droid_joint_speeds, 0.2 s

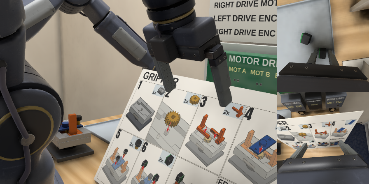R joints -4 -15 3 130 -30 45 22, 352 -241 272, 42 0 -91, -1 -100 0, 110. L joints -13 62 -5 75 -20 48 9, 565 97 23, 0 0 -100, -27 -96 0, 36. Torso joints 532. Base. Camera -29 -571 379, 61 76 -22, 79 -62 1

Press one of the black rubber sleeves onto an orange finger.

[0.00, 0.00, 0.00, 0.00, 0.00, 0.00, 0.00, 0.00, 0.02, -0.02, 0.02, 0.04, 0.01, -0.05, -0.01, 1.00, 0.000, 0.000, 0.000, 0.00]
